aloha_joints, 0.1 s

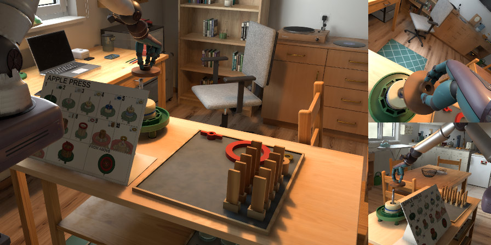R joints -15 50 -20 77 37 20 -17, 725 48 275, 1 7 -100, 100 -9 0, 26, tips 16 25 124, 24 66 125, 6 67 125, -10 42 56, -22 42 51. Torso joints 841. Base. Camera -425 -663 651, 82 39 -41, 43 -90 1
[-0.265, 0.881, -0.353, 1.346, 0.640, 0.342, -0.305, 0.27, 0.016, 0.025, 0.124, 0.024, 0.066, 0.125, 0.006, 0.067, 0.125, -0.010, 0.042, 0.056, -0.022, 0.042, 0.051, 0.841, 0.000, 0.000, 0.000]

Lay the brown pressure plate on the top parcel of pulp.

[-0.328, 0.921, -0.379, 1.311, 0.630, 0.335, -0.247, 0.12, 0.018, 0.050, 0.116, 0.022, 0.053, 0.121, 0.005, 0.055, 0.120, -0.010, 0.042, 0.056, -0.022, 0.042, 0.051, 0.841, 0.000, 0.000, 0.000]
